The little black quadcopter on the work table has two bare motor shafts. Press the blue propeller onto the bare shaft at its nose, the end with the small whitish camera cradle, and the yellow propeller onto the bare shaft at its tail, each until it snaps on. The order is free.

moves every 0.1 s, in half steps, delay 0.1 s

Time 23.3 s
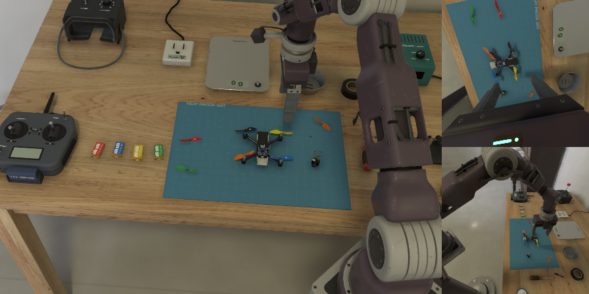C551 R536705451500600500502500600084e549603401

R500468500
R500486500
R500496500
hold
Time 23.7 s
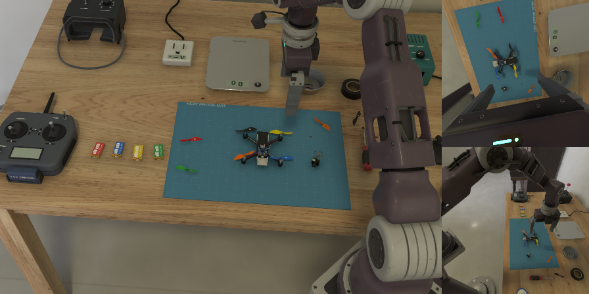C551 R536698451500600500502500600110e549599398

hold
hold
hold
hold
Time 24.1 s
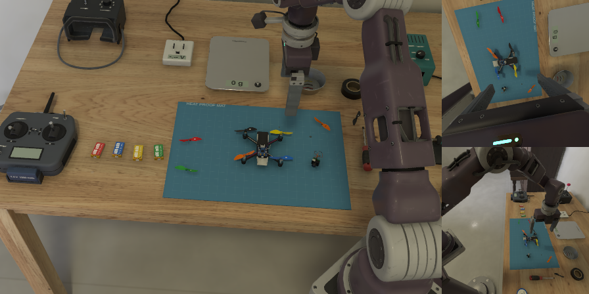C551 R536698451500600500502500600110e549599399

hold
hold
hold
hold
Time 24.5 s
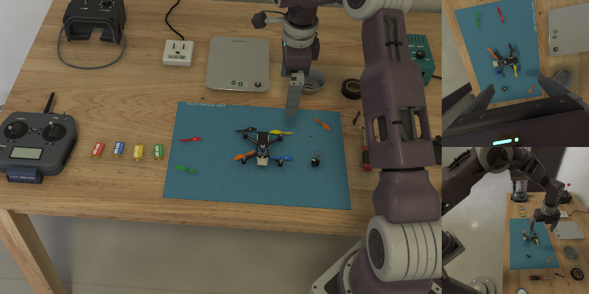C551 R536698451500600500502500600110e549599399

done
